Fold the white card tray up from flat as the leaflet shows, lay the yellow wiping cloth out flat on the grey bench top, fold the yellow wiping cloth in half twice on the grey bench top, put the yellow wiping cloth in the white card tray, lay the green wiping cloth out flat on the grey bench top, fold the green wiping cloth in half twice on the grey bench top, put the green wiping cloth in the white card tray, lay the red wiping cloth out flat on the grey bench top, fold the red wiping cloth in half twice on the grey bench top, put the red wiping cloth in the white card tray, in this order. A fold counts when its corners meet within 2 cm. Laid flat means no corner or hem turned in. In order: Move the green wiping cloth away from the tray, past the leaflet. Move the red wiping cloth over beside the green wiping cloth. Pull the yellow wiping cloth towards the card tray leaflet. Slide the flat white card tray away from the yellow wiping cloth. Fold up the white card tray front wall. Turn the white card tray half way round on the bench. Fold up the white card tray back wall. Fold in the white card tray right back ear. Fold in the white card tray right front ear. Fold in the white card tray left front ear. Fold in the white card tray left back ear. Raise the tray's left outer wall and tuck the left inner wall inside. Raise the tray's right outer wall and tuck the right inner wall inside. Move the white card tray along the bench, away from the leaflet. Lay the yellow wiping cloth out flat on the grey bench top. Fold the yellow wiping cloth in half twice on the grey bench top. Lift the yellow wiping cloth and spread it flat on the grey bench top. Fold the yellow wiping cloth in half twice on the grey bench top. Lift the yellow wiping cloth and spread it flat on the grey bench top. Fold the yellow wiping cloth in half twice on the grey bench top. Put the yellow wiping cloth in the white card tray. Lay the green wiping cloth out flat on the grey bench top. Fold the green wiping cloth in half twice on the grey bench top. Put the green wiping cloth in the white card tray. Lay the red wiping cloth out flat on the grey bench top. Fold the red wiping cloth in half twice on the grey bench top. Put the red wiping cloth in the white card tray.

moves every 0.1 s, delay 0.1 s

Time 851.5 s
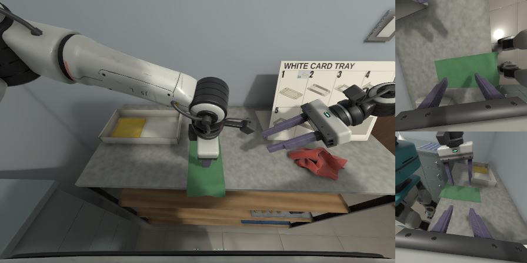C549 R558584313420560503503499600050e637530243 L511599314505597525498525403085e435512295 E500549

B498500500
B491500500
B477500500
B462500500
B450500500
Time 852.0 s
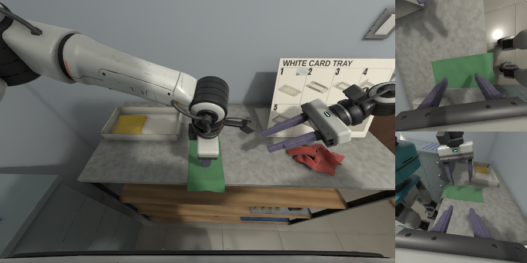C550 R558584313420560503503500600050e637530245 L511599314505597524498524403085e435512297 E500549

B445500499
B445500499
B451500500
B462500500
B477500500
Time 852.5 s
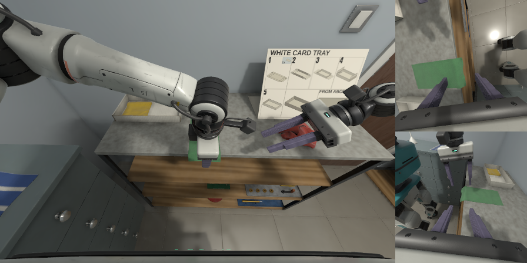C549 R558584313420560503504499600050e637531246 L511599314505597525498525403085e435512298 E500549

hold
R500501502499500500500
R500501502
hold
hold
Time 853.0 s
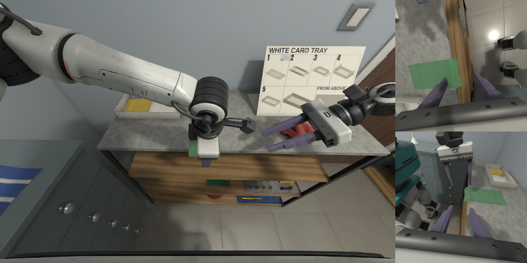C549 R558584313420560503504500600050e637530243 L511599314505597525498525403085e435512295 E500549

hold
hold
L499501500504500500495
L499502499509500499490
L499503499511501499500
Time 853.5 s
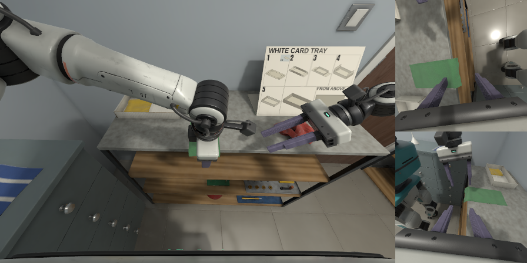C549 R558584313420560503504500600050e637530243 L511599314505596529498529404085e435511295 E500549

L499504500511501499485
L499504501511500499500
L499505501511500499500
L499506502511500499500
L499507504512500500497
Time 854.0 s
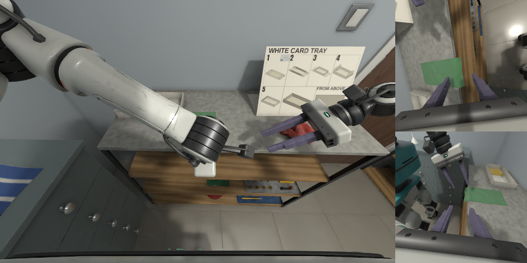C549 R558584313420560503504500600050e637530243 L511601314507587548498548413070e438510295 E500549

L500508505513500500500
L500509504513500500500
L500510504513500499500
L500510504513501499500
L500510504513501500500
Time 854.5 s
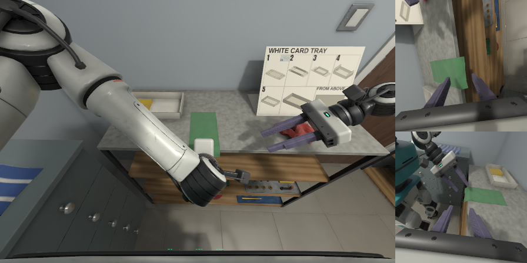C549 R558584313420561503504500600050e637530243 L510604317508573568499568427067e447513296 E500549

L500510504513500500495
L500509504513500499500
L500508504512500499500e524515497
L500508503511500500500
L500507503511500500500
